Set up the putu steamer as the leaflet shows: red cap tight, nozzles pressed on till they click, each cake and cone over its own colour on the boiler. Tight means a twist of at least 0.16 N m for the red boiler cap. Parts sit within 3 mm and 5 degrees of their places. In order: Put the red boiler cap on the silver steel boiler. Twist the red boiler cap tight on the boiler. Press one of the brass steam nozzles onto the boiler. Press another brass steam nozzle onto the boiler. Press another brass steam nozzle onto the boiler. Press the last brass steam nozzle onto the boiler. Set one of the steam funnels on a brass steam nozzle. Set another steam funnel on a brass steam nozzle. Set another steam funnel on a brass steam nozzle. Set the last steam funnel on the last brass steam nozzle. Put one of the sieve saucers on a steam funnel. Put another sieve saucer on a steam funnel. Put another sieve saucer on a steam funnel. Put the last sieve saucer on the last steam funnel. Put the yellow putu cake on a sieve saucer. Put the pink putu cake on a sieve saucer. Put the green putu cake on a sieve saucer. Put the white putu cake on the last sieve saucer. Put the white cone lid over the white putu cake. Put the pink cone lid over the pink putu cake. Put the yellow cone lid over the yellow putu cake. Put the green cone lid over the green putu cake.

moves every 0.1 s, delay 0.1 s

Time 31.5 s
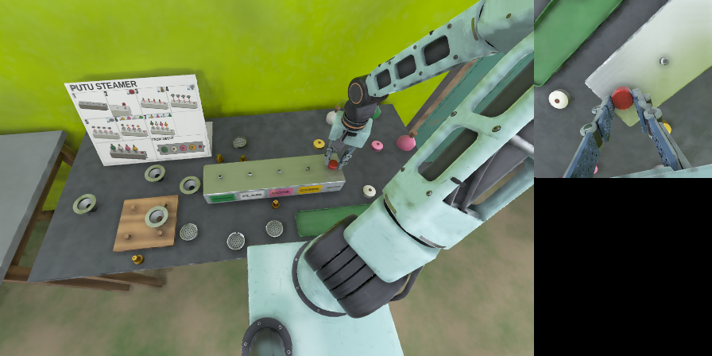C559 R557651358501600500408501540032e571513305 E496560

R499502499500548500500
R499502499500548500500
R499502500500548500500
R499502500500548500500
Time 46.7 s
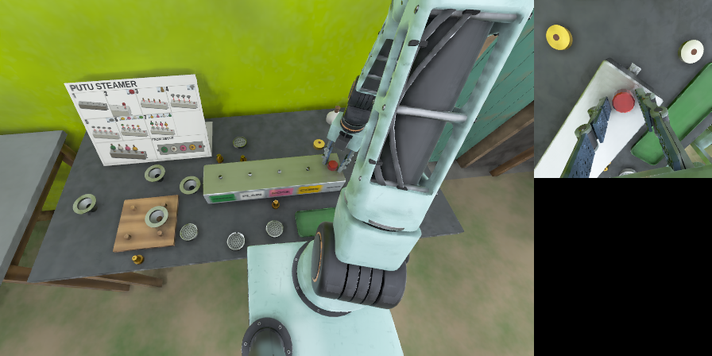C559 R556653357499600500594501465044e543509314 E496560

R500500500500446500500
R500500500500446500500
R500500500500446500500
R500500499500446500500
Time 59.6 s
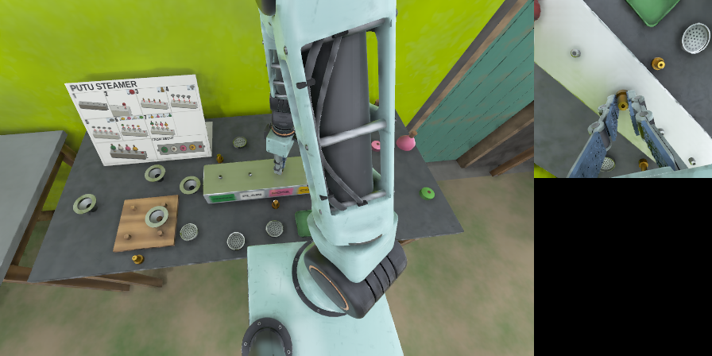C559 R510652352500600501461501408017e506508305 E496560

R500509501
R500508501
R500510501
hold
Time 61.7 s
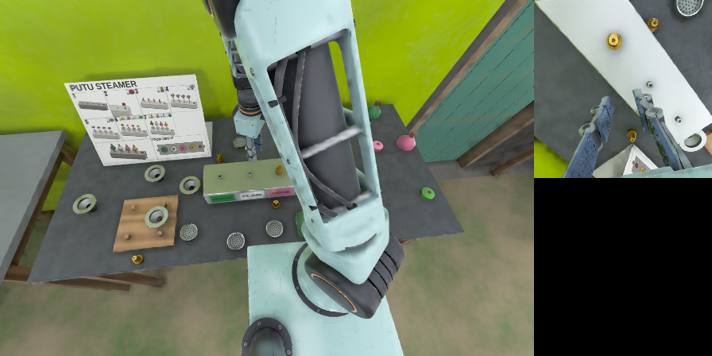C559 R484643364501600500471501404036e495511303 E496560

R446504524501493501500
R447509524500493501500
R450516522500493501500
R457525519501494501500
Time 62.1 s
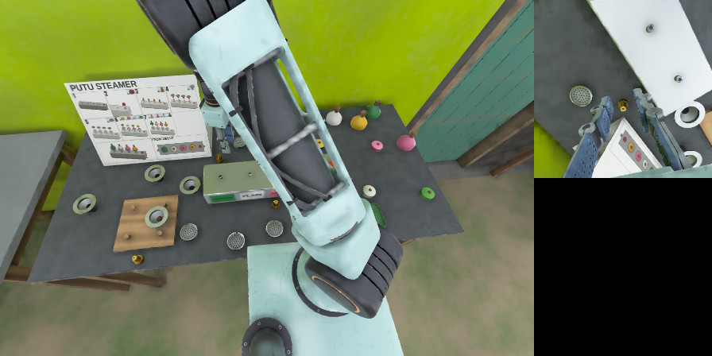C559 R461647374501600500481500402036e484522310 E496560

R467532515501495501500
R482530510
R495524505501499501500
R501513502501499501500
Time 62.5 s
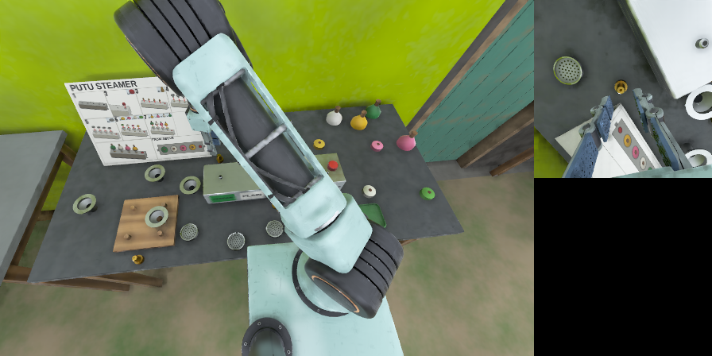C559 R452659378501600500486501401036e477533315 E496560

hold
hold
hold
R500508500
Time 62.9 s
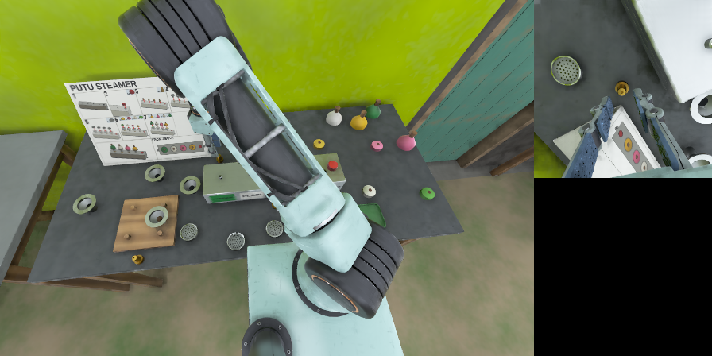C559 R452660378500600501486501401036e477533316 E496560

R501518500
R501526500
R501526500
R501520500
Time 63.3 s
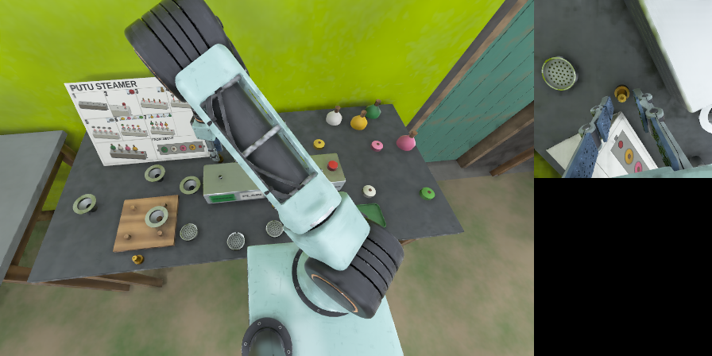C559 R452670378500600501486501401036e475539319 E496560

R501512500500500500472
R500505500
hold
hold
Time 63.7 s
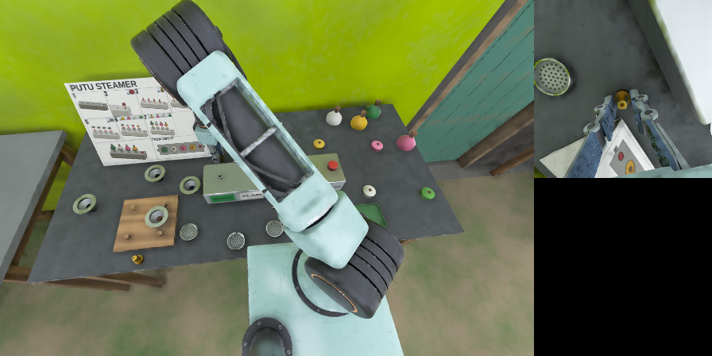C559 R452673378500600501486501401018e474541320 E496560

hold
hold
R500498500
R500491500
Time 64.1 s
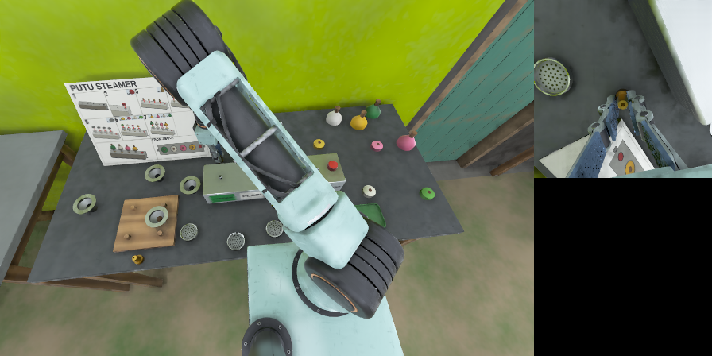C559 R452673378500600501486501401017e474540320 E496560

R501481500
R503466497
R508455494
R516453486
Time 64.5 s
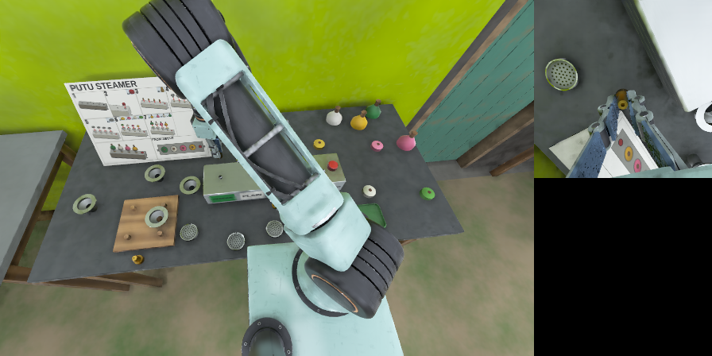C559 R454660377500600501486501401017e478531315 E496560

R524456479
R531468472
R537481468
R541490464
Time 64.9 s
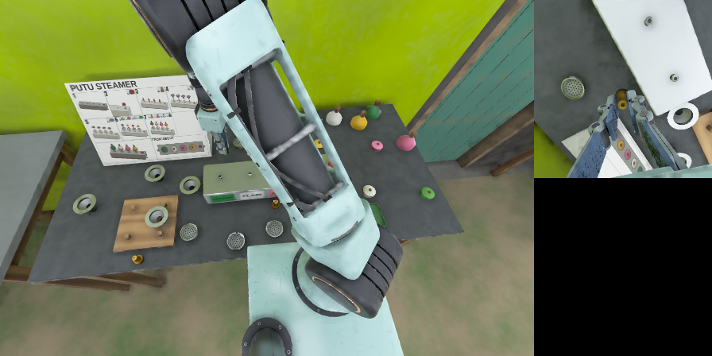C559 R467645366499600502486502401017e489515304 E496560

R541495463
R536499466
R530502473
R519507483
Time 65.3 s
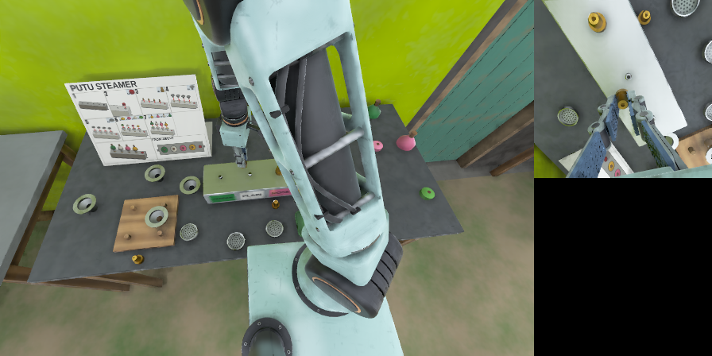C559 R483645352499600501486501401017e498507297 E496560

R509510492
R503508498
hold
R500500500
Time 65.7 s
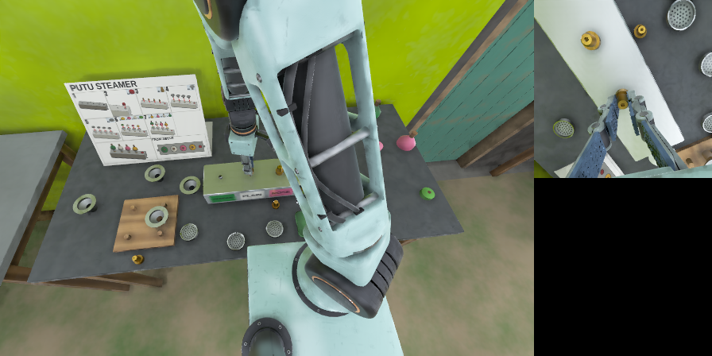C559 R485648349500600501486501401017e498507298 E496560

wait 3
R500500500
R500501500
R500503500
R500504499
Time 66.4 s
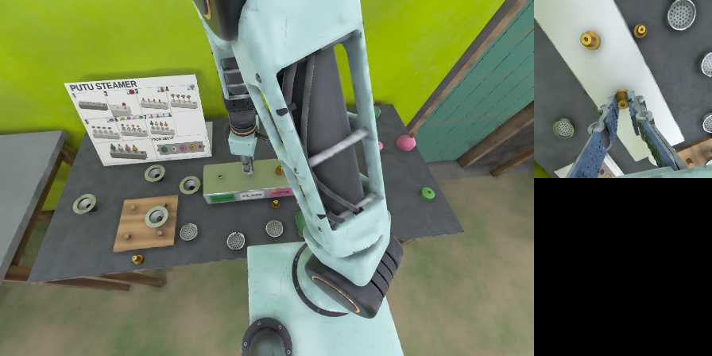C559 R485648349500600501486501401017e498508298 E496560

R500505499
R500505500
R500506500
R500505500
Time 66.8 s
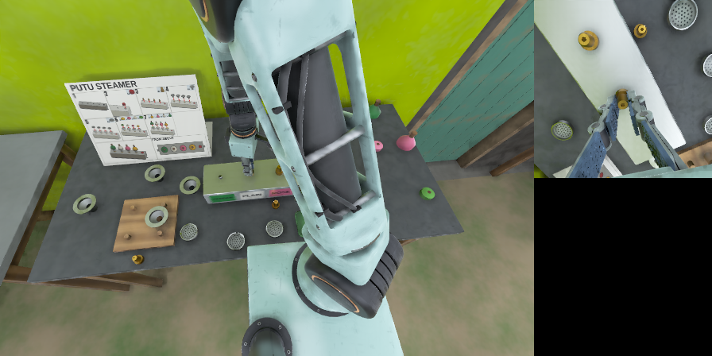C559 R485650349500600501486501401017e497509300 E496560

R500506500
R500507500
R500508500
R500509500
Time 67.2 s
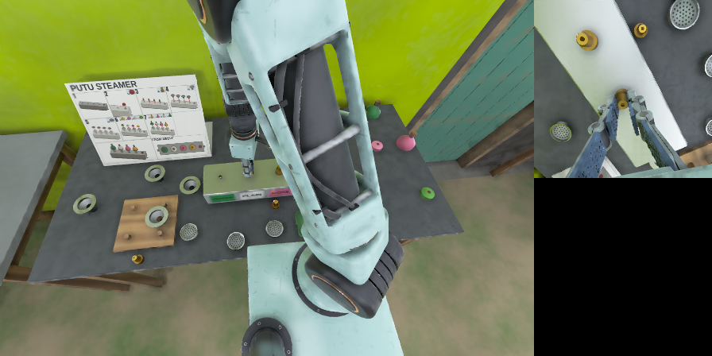C559 R485652349500600501486501401017e496509301 E496560

R501509500
R501511500
R501512500
hold
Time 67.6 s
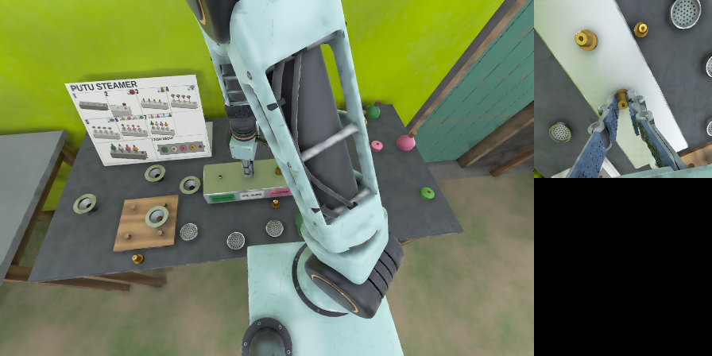C559 R485652350500600501486501401017e496510302 E496560

hold
R500501501
hold
hold
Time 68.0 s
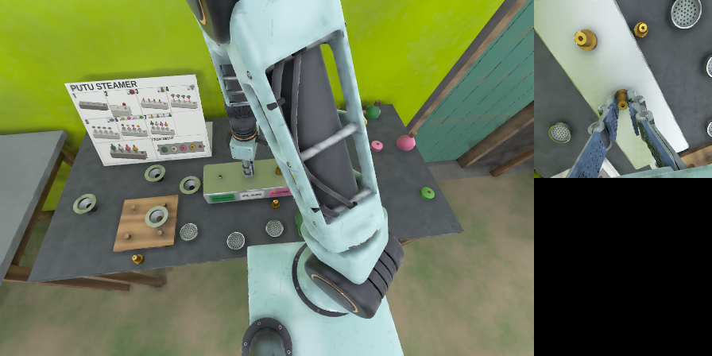C559 R485652349500600501486501401017e496510301 E496560

hold
hold
hold
R500500500
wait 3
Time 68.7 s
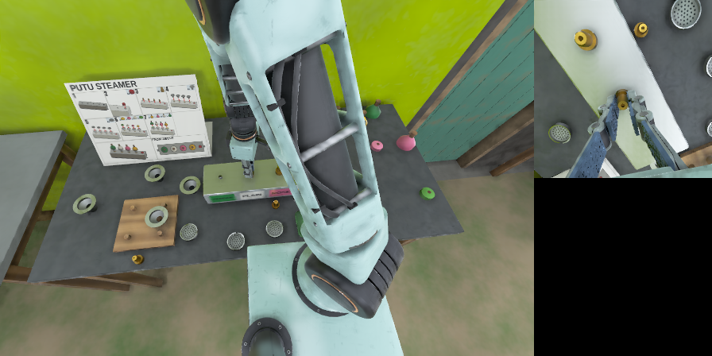C559 R485652349500600501486501401017e496510301 E496560

R500500500500500500515
hold
hold
hold
R500497500
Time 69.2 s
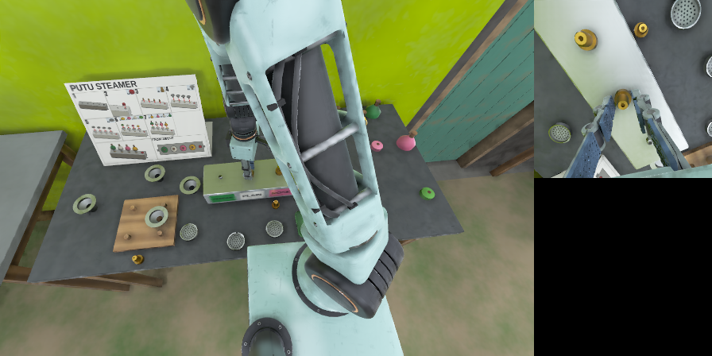C559 R485652349500600501486501401032e496510301 E496560

R500488500
R498480499
R492475494
R483476486500496500500
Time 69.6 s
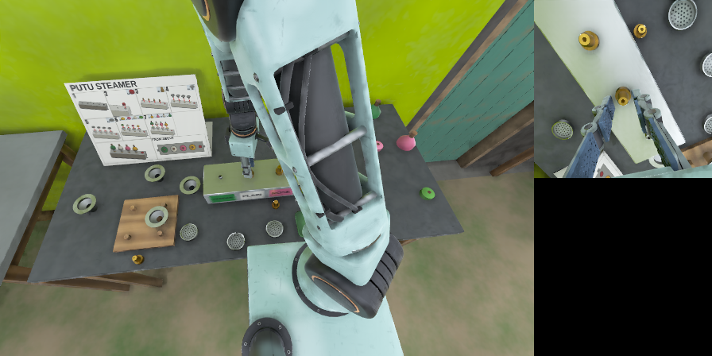C559 R484646349500600501486501401032e499506295 E496560

R467483474500488500500
R455492465500481500505
R448497461500477500500
R449499462500476500500
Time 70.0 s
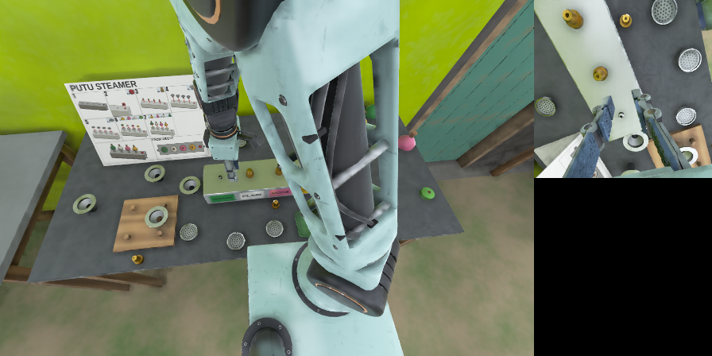C559 R469640337500600501507501400037e499504286 E496560

R449500462499474500500
R449501460499473500500
R449501460500472500500
R449501460500471501500
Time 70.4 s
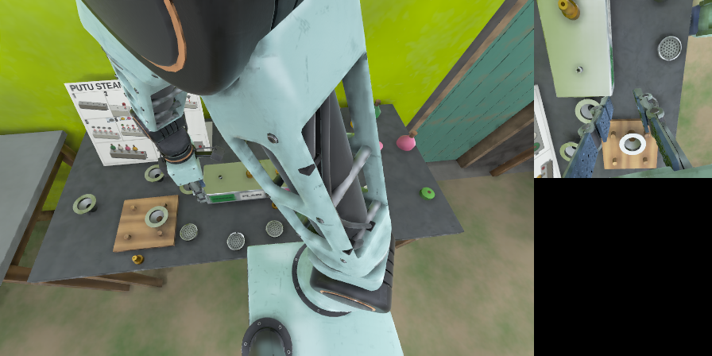C559 R447640319500600501544501410037e492506281 E496560

R449501460499471501503
R449501461499472501500
R450503462499473501500
R449507462499473501495
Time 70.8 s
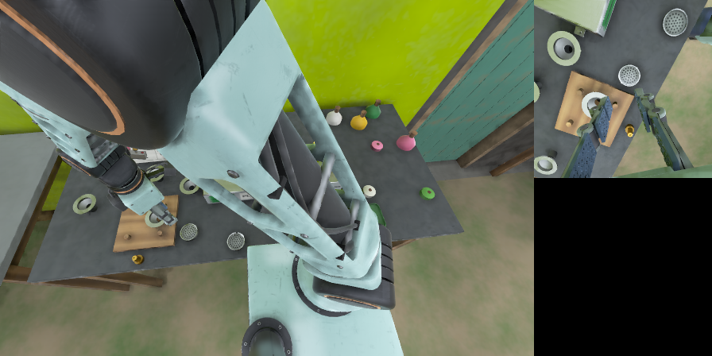C559 R425640302500600501578501437040e482511277 E496560

R451514463500474500500
R454523464500475501500
R461535469500478501500
R473540480500482501500
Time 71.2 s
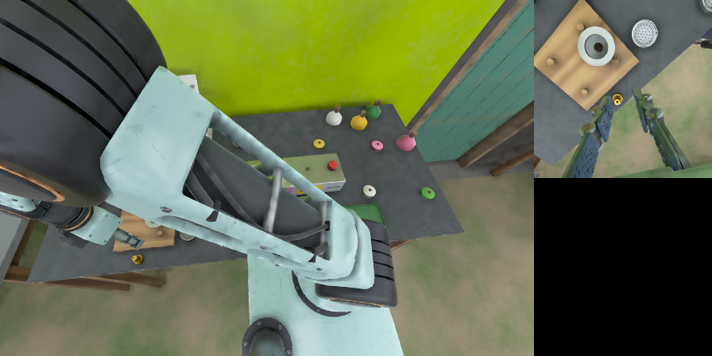C559 R405648286500600500596500471035e468522274 E496560

R486535491499489501500
R496524499499495502500
R500511503500498502500
hold
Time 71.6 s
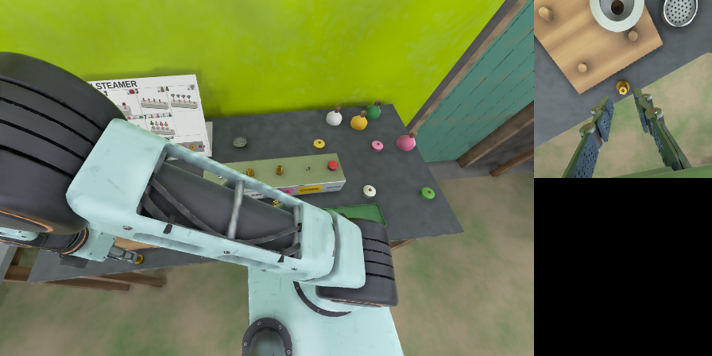C559 R400661282499600500599501486035e462529275 E496560

R500500500
hold
R500503501
R501511501
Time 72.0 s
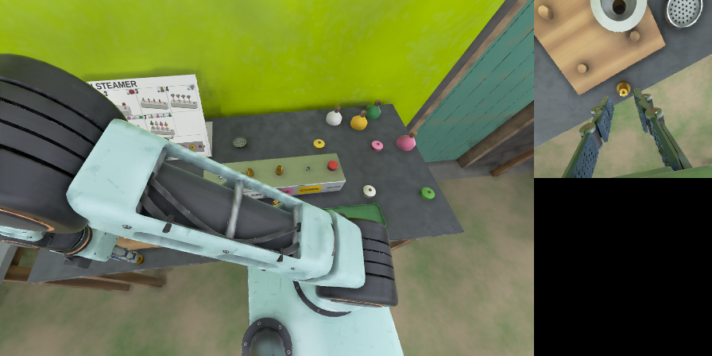C559 R399662282499600500599501486035e461529275 E496560

R501519500
R500524500
R500523500
R500517501
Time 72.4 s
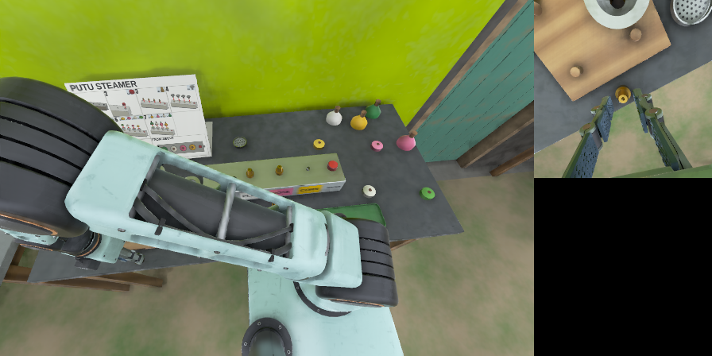C559 R400671282499600500599501486035e458535276 E496560

R501509501500500500473
hold
R500501500
hold
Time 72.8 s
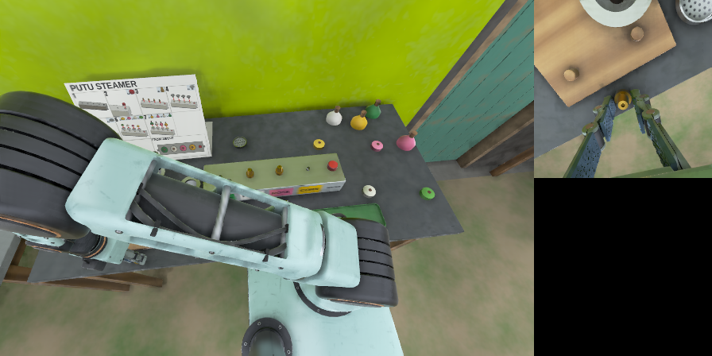C559 R400673283499600500599501486018e457536276 E496560

hold
hold
R500496500
R500486501
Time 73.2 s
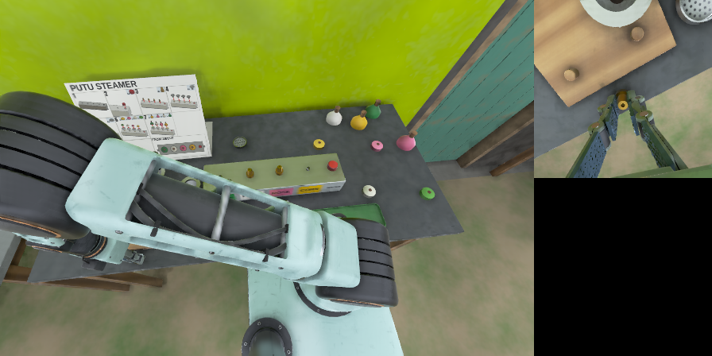C559 R400673283499600500599501486017e457536276 E496560

R503472504
R509456509
R517450518
R528454530
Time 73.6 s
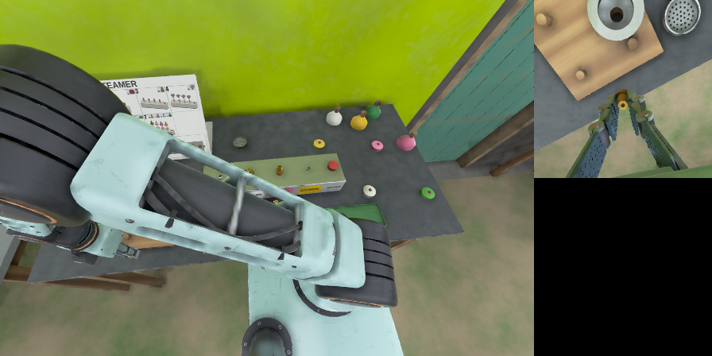C559 R404656287498600500599502486017e466524277 E496560

R537466539
R542477545
R544488546
R545496547
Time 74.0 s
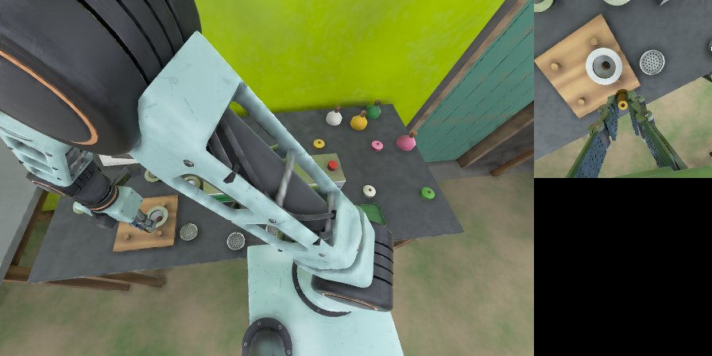C559 R421645305498600500599502486017e480513285 E496560

R545500546
R546500547
R548499548
R549500547
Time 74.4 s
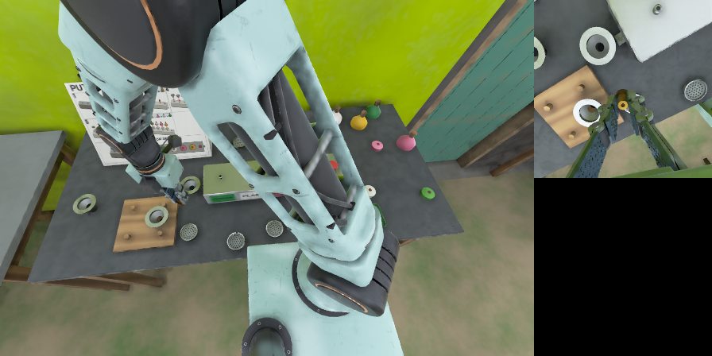C559 R441645326498600500599502486017e490510294 E496560

R546501544
R542501541
R534503534
R520508521
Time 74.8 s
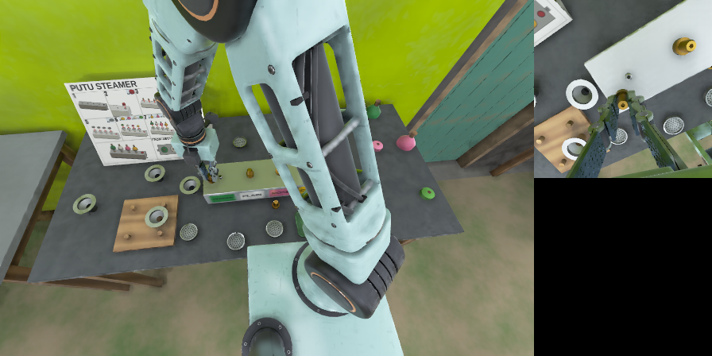C559 R458646343498600499599501486017e498509302 E496560

R509509510
R503506503
hold
hold
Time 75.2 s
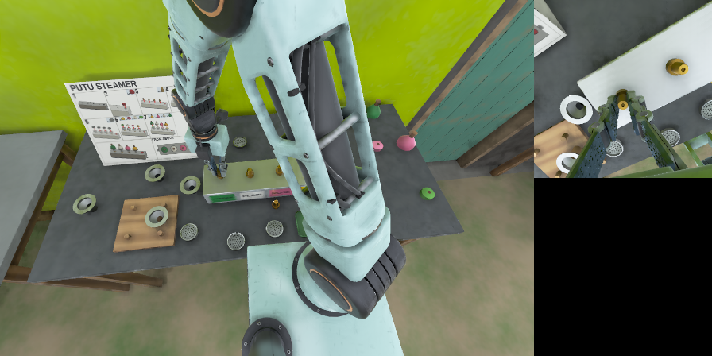C559 R461649346499600500599501486017e497511304 E496560

hold
R499500500
R498500499
R498501499
R499503499
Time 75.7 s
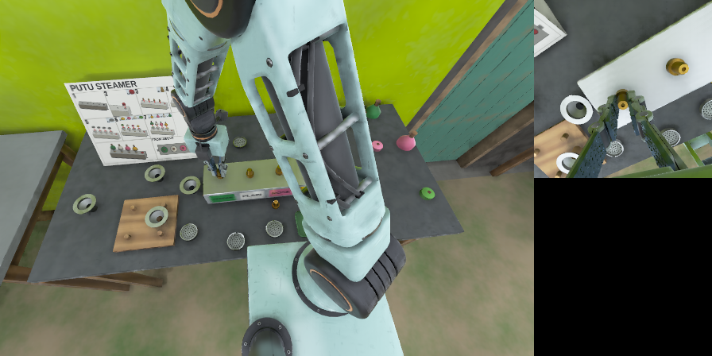C559 R461649346499600500599501486017e497511304 E496560

R499504500
R499505500
R499505500
R500506499
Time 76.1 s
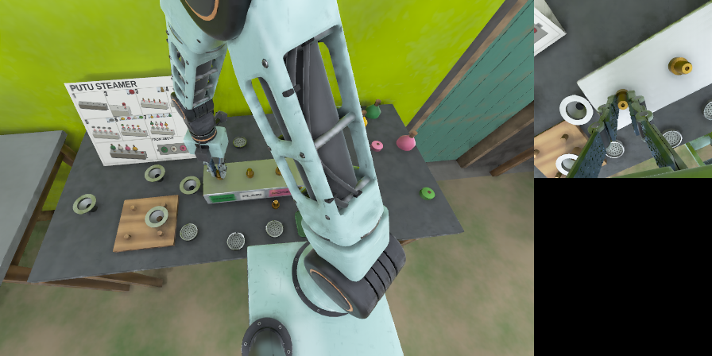C559 R460651346499600500599501486017e496512305 E496560

R499507499
R499508499
R499509499
R499510499
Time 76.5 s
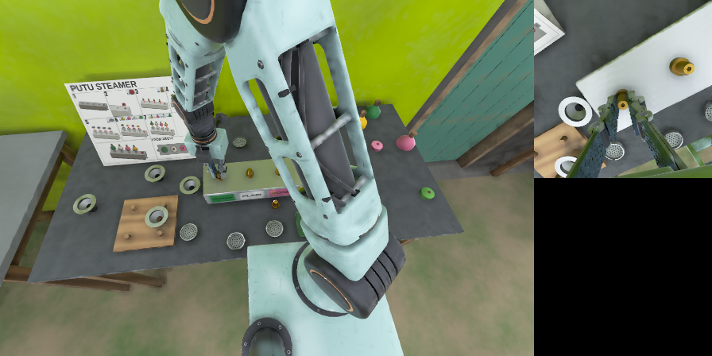C559 R460652346499600500599501486017e495512306 E496560

R499509499
hold
hold
R499506499
R499503499499500500515
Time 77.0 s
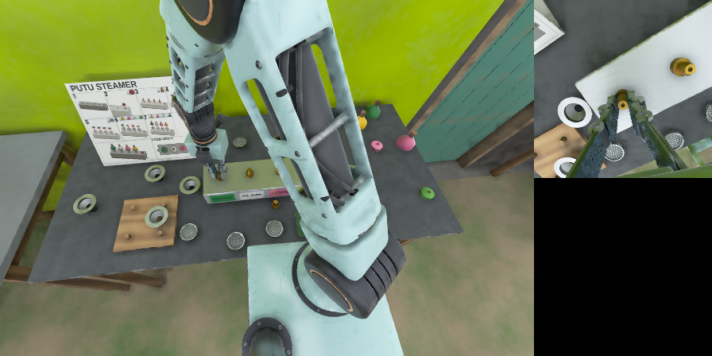C559 R460652346499600500599501486017e495512306 E496560

R499502499
hold
hold
R501500500
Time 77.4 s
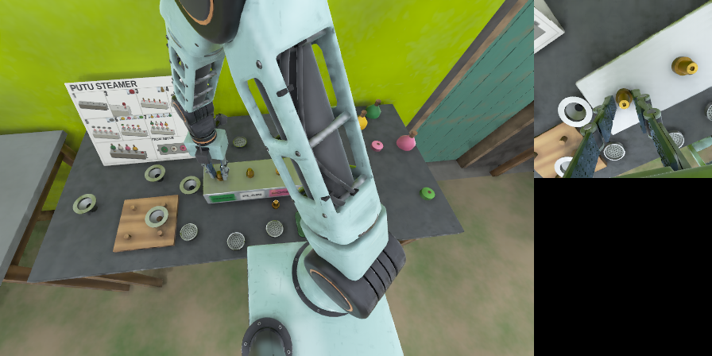C559 R460652346499600500599501486031e495513306 E496560

R501491500
R501482500
R506476498
R515475496500499500500
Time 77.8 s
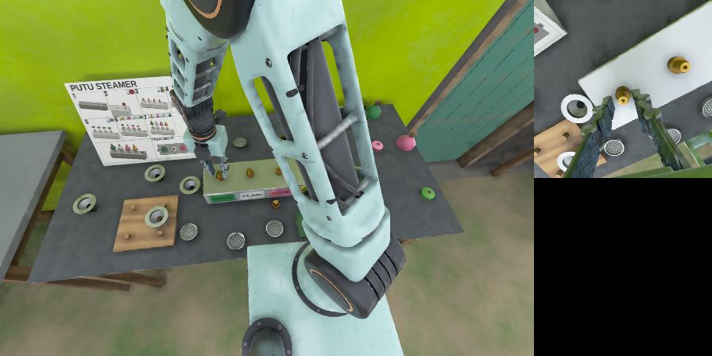C559 R461646345499600500599501486032e499509302 E496560

R533481491499497500500
R549489486497494500505
R558495483496492500500
R560500482495491500500
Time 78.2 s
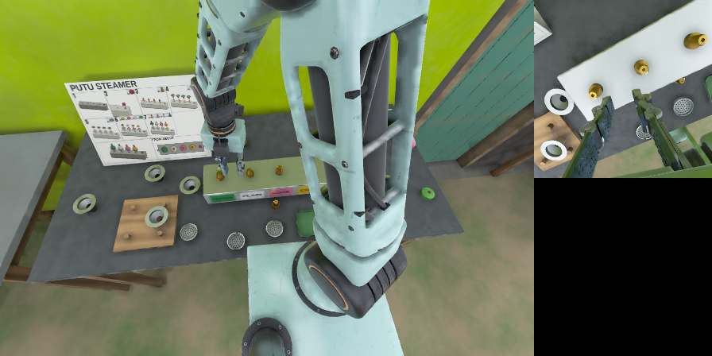C559 R480640340498600497600501494037e512502296 E496560

R559509480495491500500
R554518480496491499500
R544532484496491498500
R531541490496493499500
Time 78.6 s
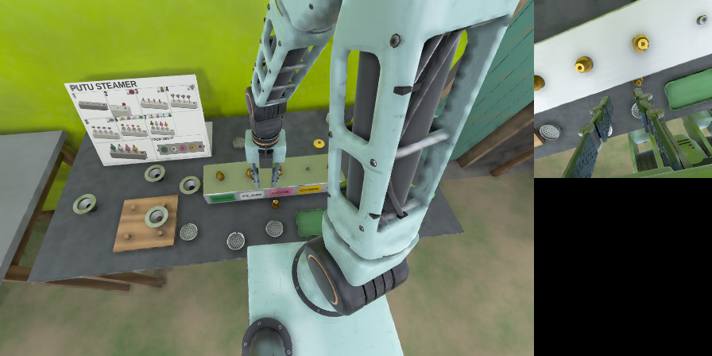C559 R503648333499600490600502507037e518502299 E496560

R517538495497496499503
R508528497499498499500
R502515498500499499497
hold
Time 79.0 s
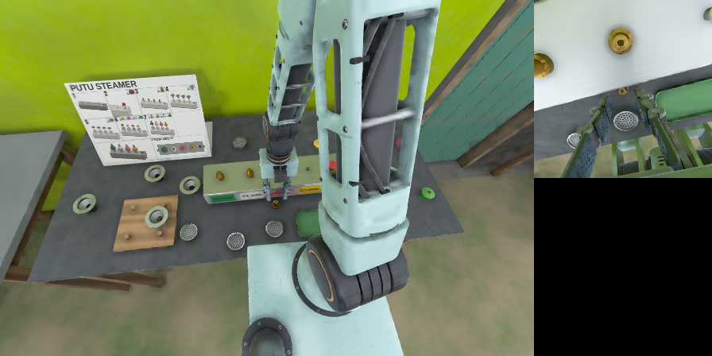C559 R508660331500599487599501511038e517508311 E496560

hold
hold
hold
hold
R500509500
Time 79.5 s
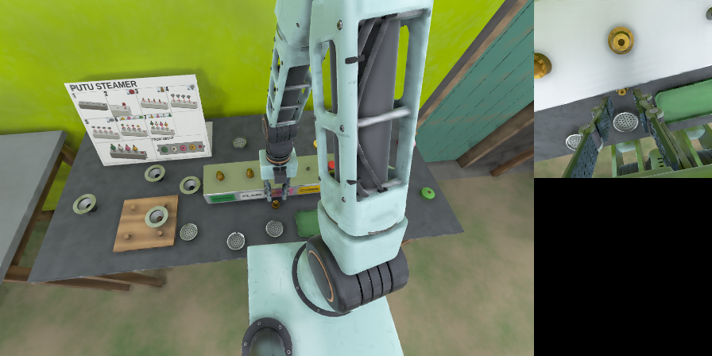C559 R507660331501599487599501512035e516508311 E496560

R500518499
R501525499
R501526500
R500519500
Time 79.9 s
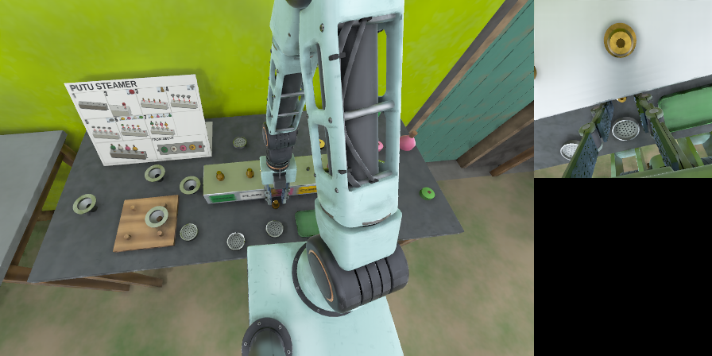C559 R508670330501599487599501511035e514515321 E496560

R499511500501499500473
R499505499
R500502499500500500500
hold
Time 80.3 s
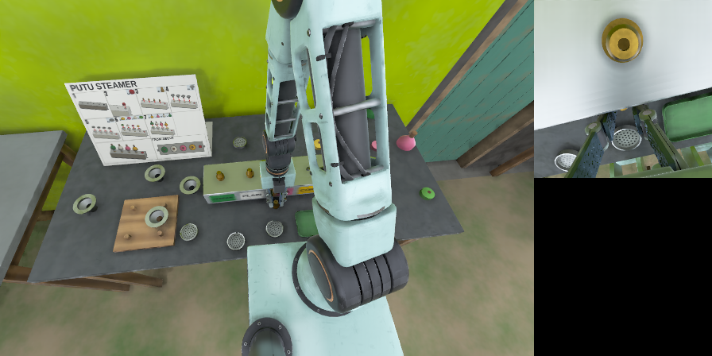C559 R508673330501599488599501512017e512517323 E496560

hold
hold
R500498500
R500489500
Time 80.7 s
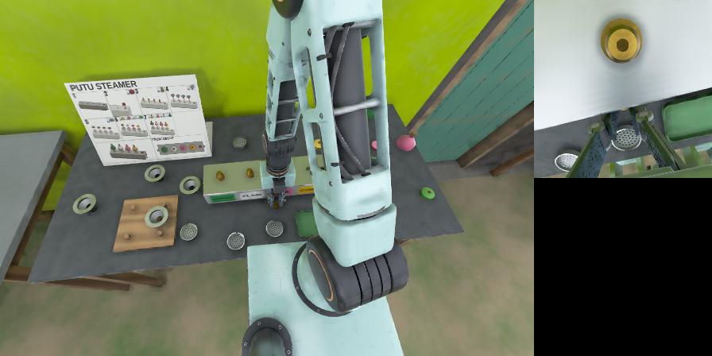C559 R508673330501599488599501512017e513517323 E496560

R499479499
R500468499
R501459500
R506452504
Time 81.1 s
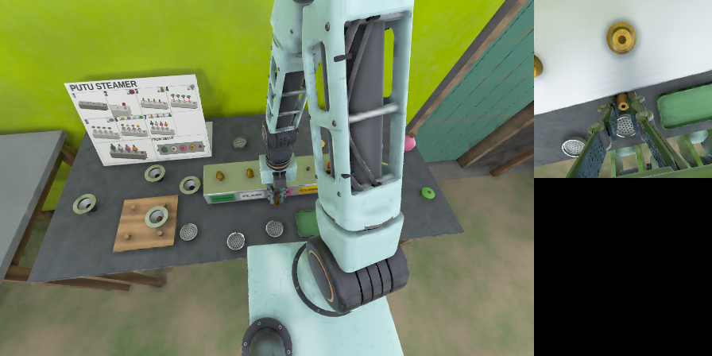C559 R508660330501599488599501512017e516508310 E496560

R512451509
R522460520
R531473529
R539487537
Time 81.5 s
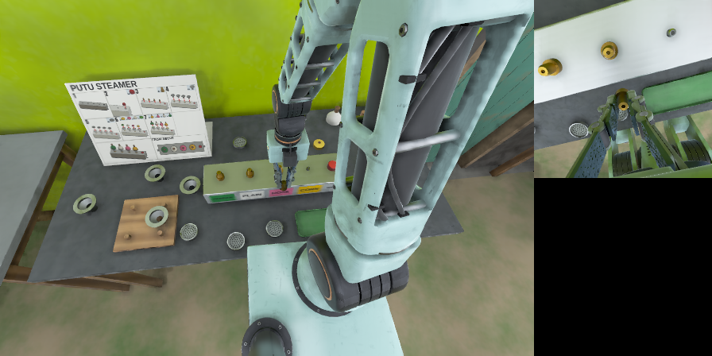C559 R516642338500599488599501512017e524501298 E496560

R543498540
R540506537
R532510531
R519512518
